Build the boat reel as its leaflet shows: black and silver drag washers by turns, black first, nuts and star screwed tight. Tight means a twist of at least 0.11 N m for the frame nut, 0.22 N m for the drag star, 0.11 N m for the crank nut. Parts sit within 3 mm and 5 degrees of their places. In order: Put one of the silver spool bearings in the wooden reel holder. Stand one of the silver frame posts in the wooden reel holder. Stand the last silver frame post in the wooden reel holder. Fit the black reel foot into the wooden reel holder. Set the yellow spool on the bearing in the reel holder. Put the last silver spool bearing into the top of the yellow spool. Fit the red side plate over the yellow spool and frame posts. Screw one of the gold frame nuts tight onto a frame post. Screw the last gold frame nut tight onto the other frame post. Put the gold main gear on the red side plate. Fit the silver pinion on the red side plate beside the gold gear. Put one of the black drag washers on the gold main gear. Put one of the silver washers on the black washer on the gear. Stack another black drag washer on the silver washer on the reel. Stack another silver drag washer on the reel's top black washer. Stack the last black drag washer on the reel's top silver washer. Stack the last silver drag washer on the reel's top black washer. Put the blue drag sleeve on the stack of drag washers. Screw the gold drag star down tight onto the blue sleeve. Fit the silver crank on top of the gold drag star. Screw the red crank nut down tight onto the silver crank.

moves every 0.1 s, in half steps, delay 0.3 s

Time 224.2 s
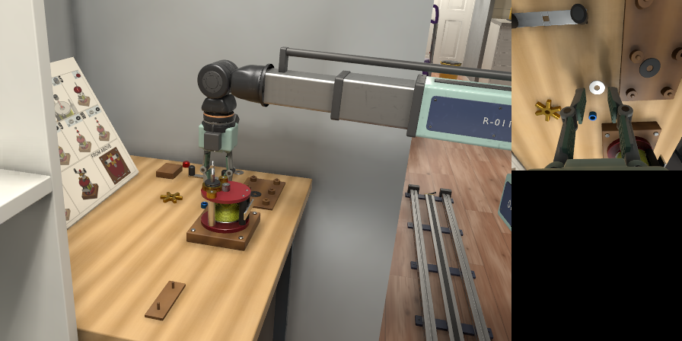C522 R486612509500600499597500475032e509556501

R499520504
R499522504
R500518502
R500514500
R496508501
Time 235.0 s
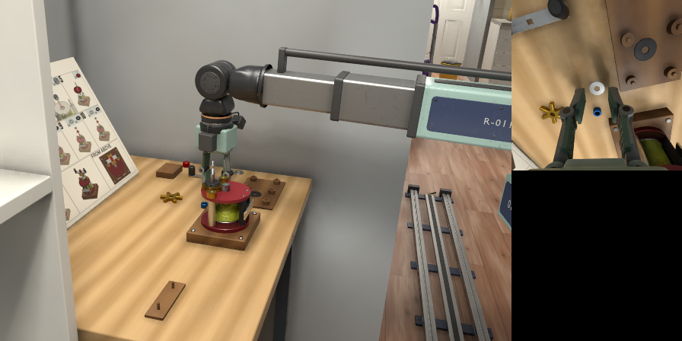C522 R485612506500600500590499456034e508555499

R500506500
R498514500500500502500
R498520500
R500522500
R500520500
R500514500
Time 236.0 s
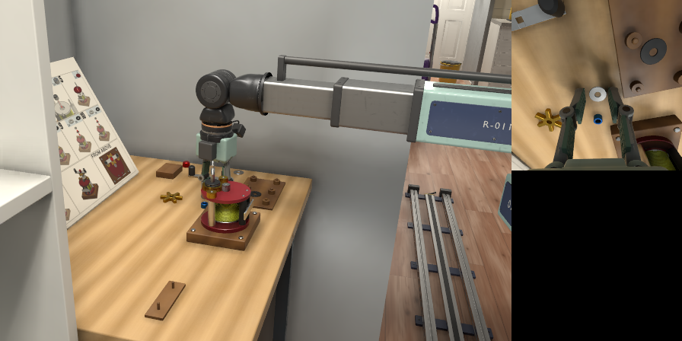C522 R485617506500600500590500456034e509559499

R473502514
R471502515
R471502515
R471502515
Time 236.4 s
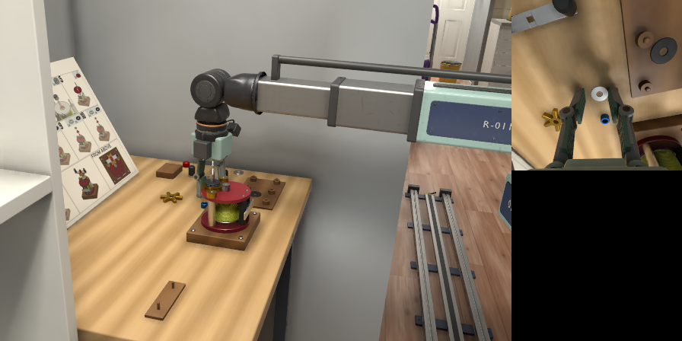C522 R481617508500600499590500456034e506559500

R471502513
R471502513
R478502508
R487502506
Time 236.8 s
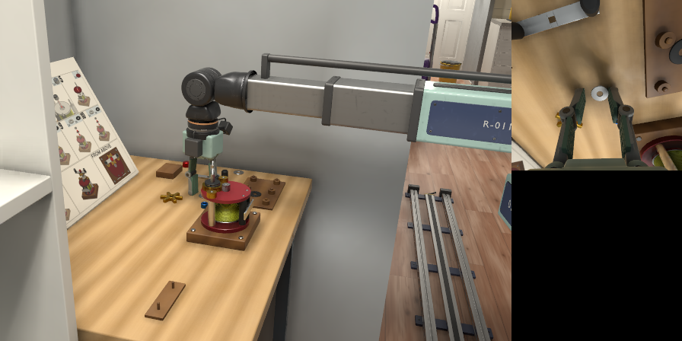C522 R477617510500600499590500456034e501559502

R498502502502500500500
R504500499504500499500
R508500499513500494500
R510500504520500491500
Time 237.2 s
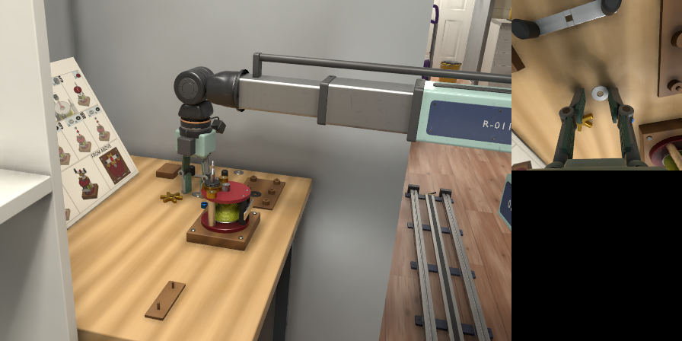C522 R473617512500600499590500456034e497559504

R507500505522500490500
R505500509520500491500
hold
R501502504507500497500
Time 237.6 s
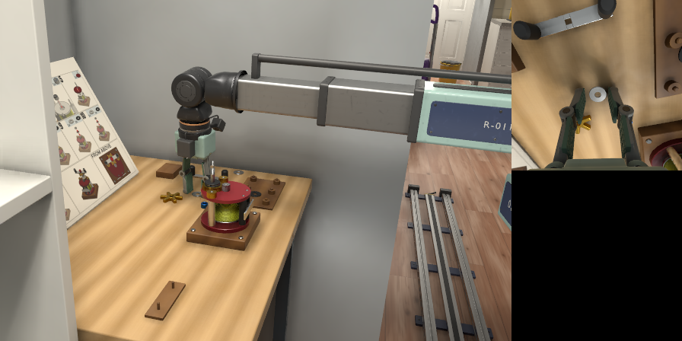C522 R474617512503600507590500456034e496559501

hold
hold
hold
R500502502500500500490
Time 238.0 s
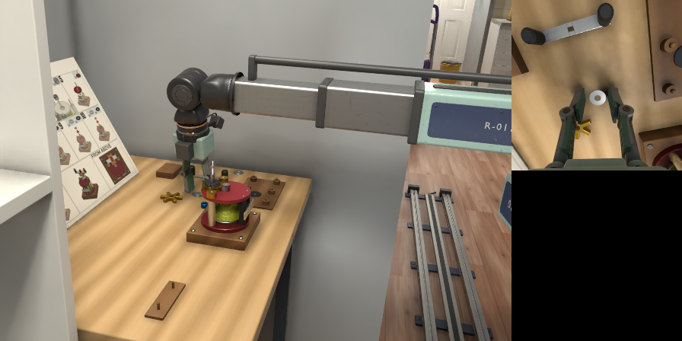C522 R475616513507599514590500456034e495560498

R500502502500500500490
R500502502500500500490
hold
R500502500500500500497
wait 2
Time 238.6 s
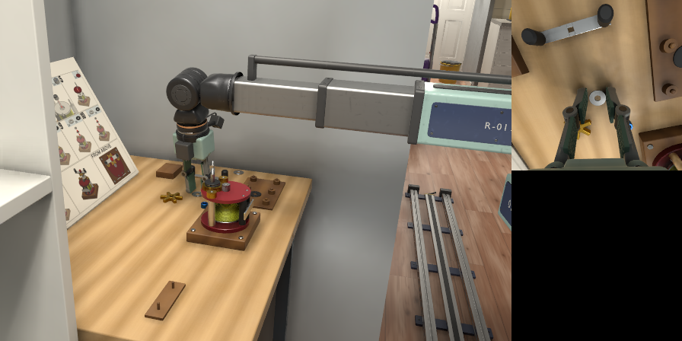C522 R475616513507599514590500456024e495560498

hold
hold
R500500500
R500498500
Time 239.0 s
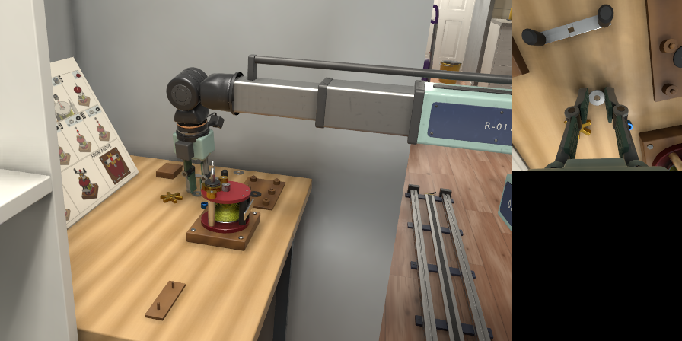C522 R475616513507599514590500456023e495560498

R500494498
R502488498
R502484498
R500486500
hold
R500502500
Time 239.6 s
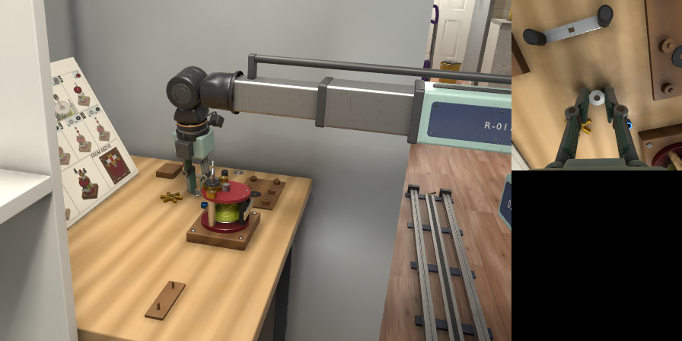C522 R475615513507599514590500456021e495558498

hold
hold
R500502500
hold
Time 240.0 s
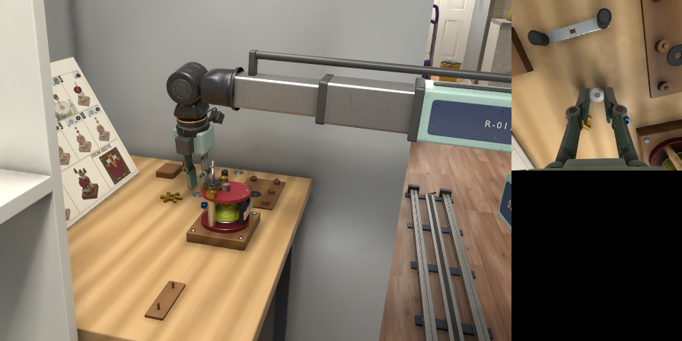C522 R475614513507599514590500456021e495557498

R500502498495506503512
R499504496486528510500
R499508494477544514500
R499514496477542514500
R499516496484528509500
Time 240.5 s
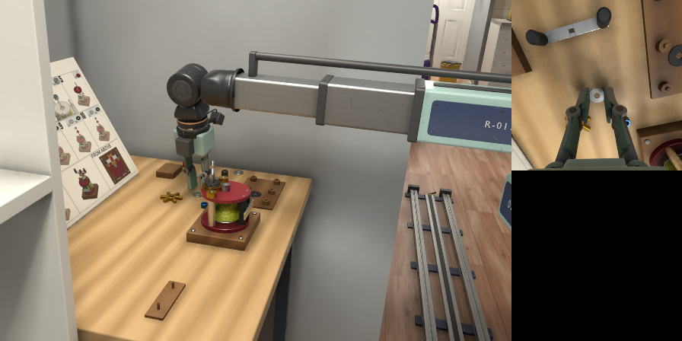C522 R475614513507599514589500455021e495558498

R503512494491514505500
R510506490
R517502485
R521502481
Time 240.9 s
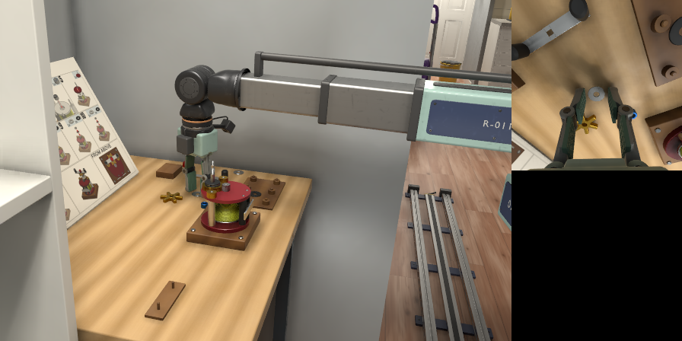C522 R475616512501600501577500436033e498559503

R524502480
R524502478
R524502478
R524502480
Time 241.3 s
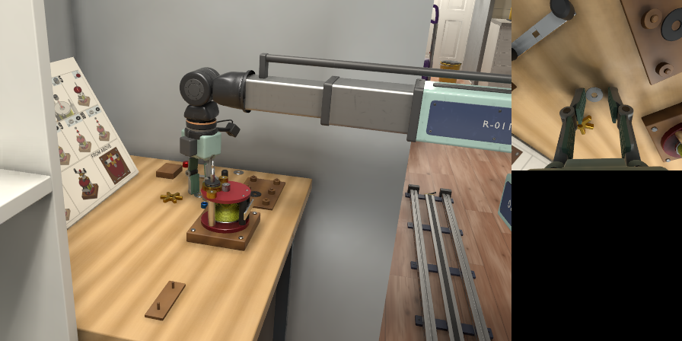C522 R477617510500600499575500434033e501559502

R524502480
R521502481
R517502485
hold
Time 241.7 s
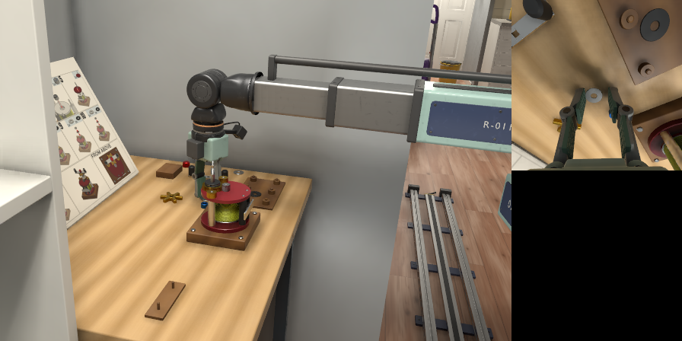C522 R481617506500600499575500434033e505559499

R502502500500500498500
R497502506505500497500
R499502508512500490500
R502500511517500485500
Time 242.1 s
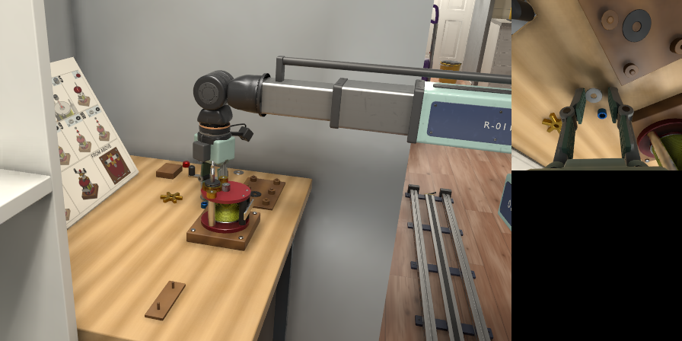C522 R484617503500600499575500434033e508559496

R504502511519500483500
R505502509517500487500
hold
R503504505505500495490
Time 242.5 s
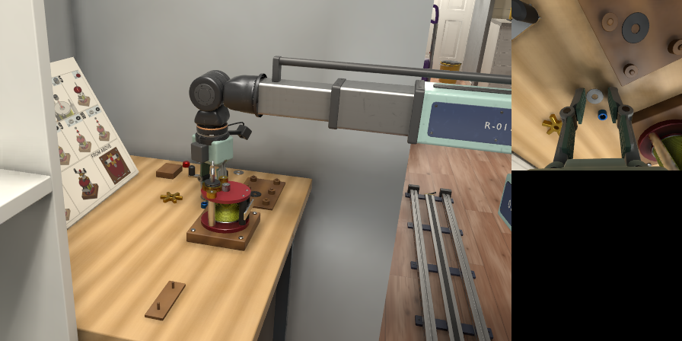C522 R484617504504600505575500434033e505559494

R501504504502500498490
R501504504502500498488
hold
hold
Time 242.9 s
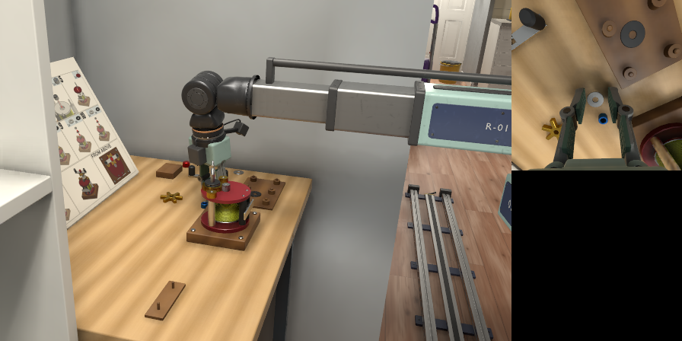C522 R484616505510599511575500434033e503560492

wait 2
R500502502
R500500502
R500498502
R500492500
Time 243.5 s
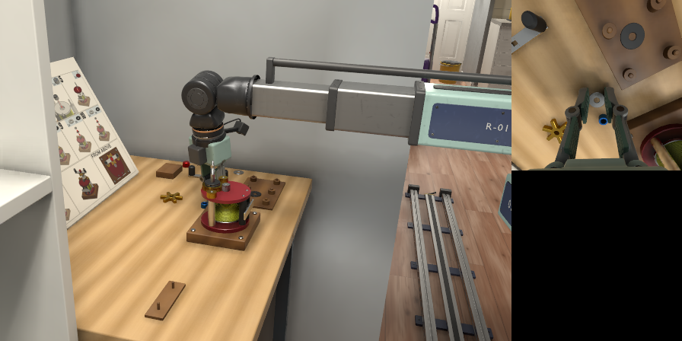C522 R485616505510599512575500434022e503560492

R498486500
R498484500
R500488500
R500506500
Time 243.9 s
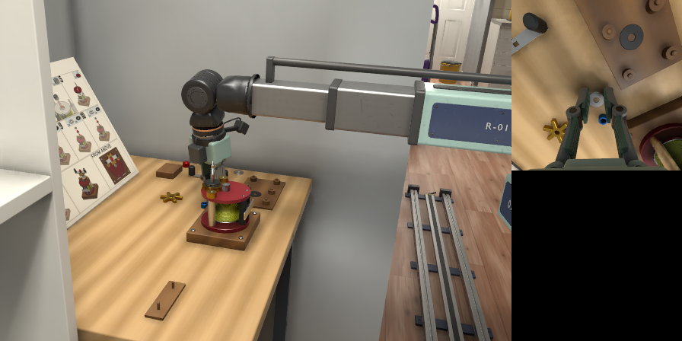C522 R485615505511599512575500434021e503559492

hold
R500508500
hold
hold
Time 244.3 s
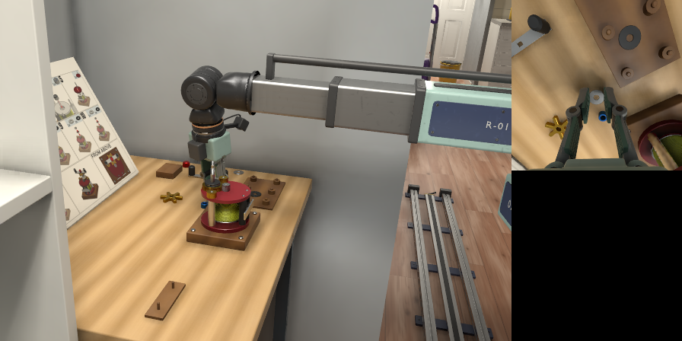C522 R485614505511599512575500434021e503557492

R495502495488500510512
R492504490476500520500
R493510491476500520500
R497516493483500513500
R503514492
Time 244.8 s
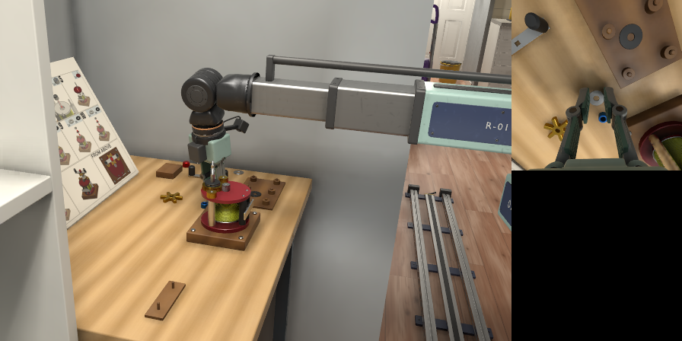C522 R484615505509599511575500434021e503558492

R510506490
R519502485
R524502480
R526502478
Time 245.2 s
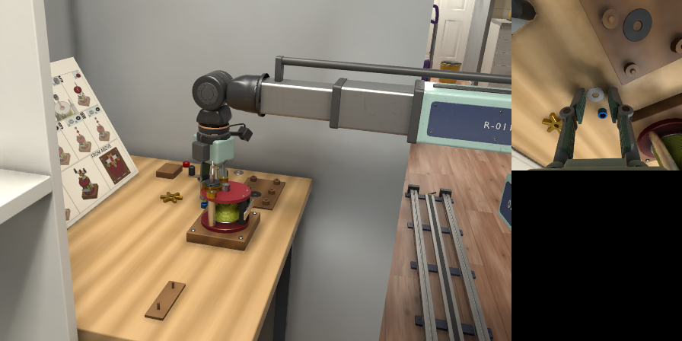C522 R484617503500600500576500434033e507559496

R526502476
R526502478
R526502478
R521502483
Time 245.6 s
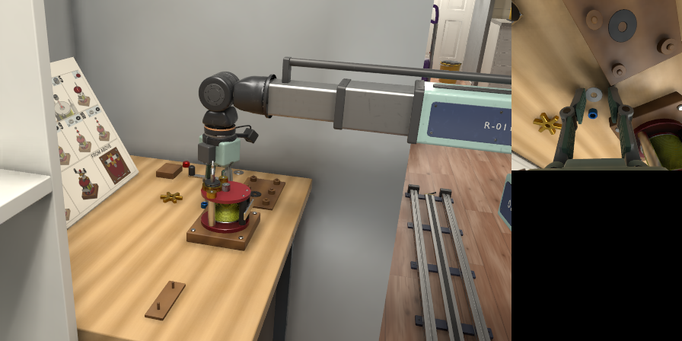C522 R487617500500600499576500435033e511559494

R514502488
R504502499
R497502504503500496500
R499500508510500492500
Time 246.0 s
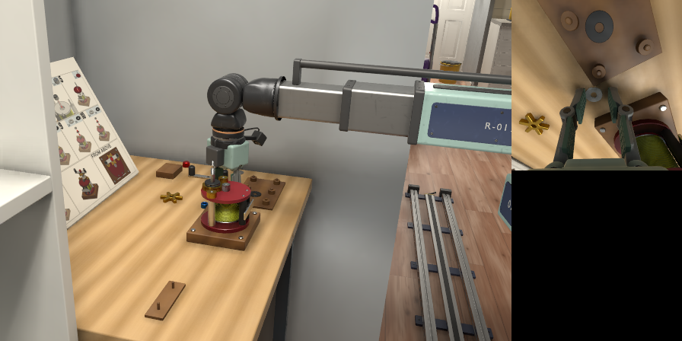C522 R491617497500600499576500435033e516559490

R500500510517500487500
R502500511519502485500
R503500509517502487500
R501502506512500490500
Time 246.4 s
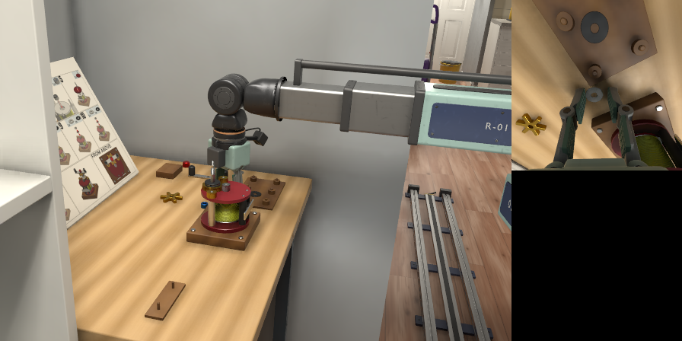C522 R492617496502600501576500435033e515559489

R501502506507500495490
R501502504502500498488
hold
R500502502
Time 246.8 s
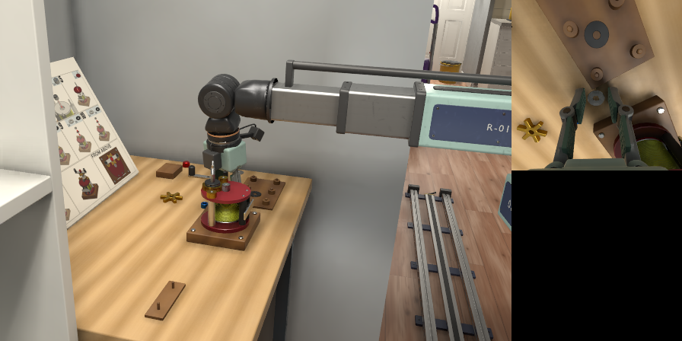C522 R492616498509599511575500434033e511560486

hold
hold
hold
R498502500
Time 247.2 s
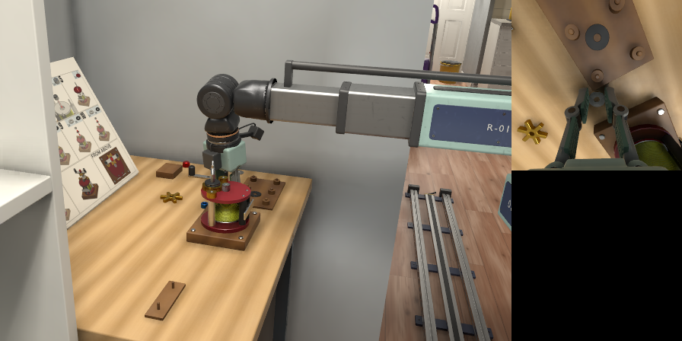C522 R492616498510599511575500434023e511560486

R498498500
R498496500
R498492500
R500486500
R498484500
R500486500
hold
R500498500
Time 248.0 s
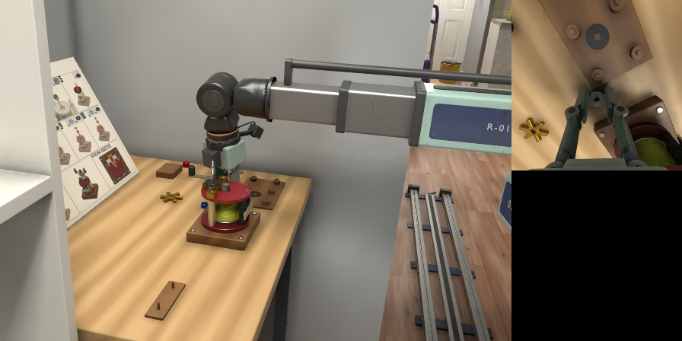C522 R492615498510599512575500434023e511558486

hold
hold
R500474498500498500500
R501444496
R499410492500494500500
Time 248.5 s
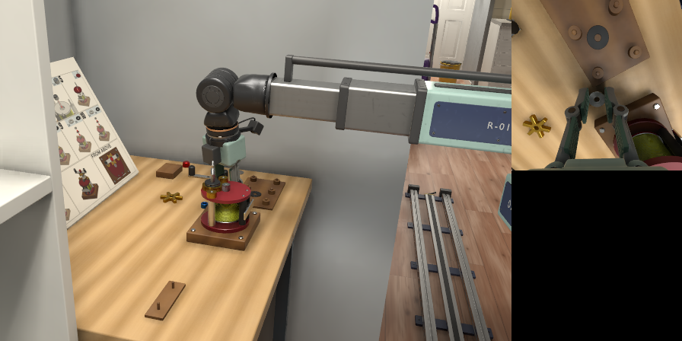C522 R492613498510599512575500434023e511557486

R497394483500492500500
R493386472498488500500
R491390458498486500500
R486400441498484500500
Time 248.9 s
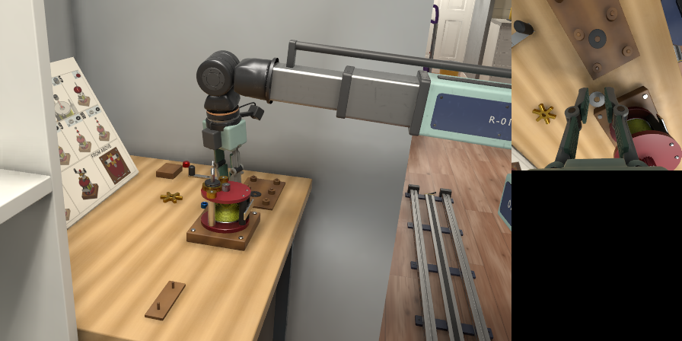C522 R492603497510599512577500436023e511550485

R482412426498482500500
R479438411498482502500
R479464409498484502500
R484494428500488500500
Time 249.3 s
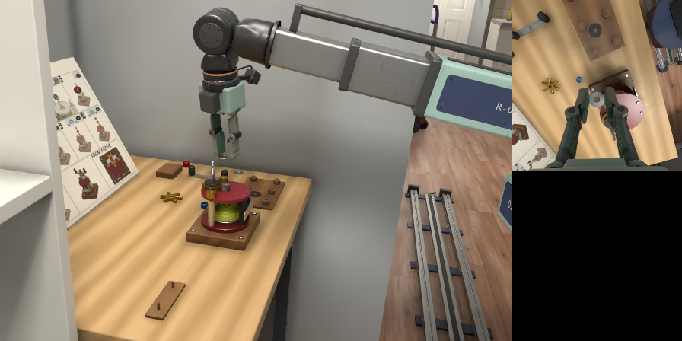C522 R490584489509599512582500443023e510533479

R487514455500492500500
R493518481
hold
hold
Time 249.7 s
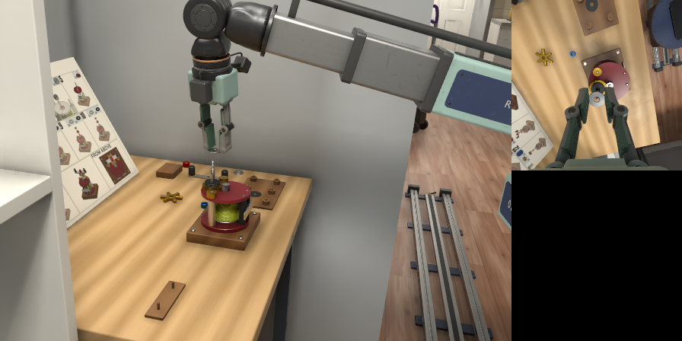C522 R487578475507599512587500451023e507526467

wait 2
R500502502500500498500
R500504502501500496500
R499508504
R500510502
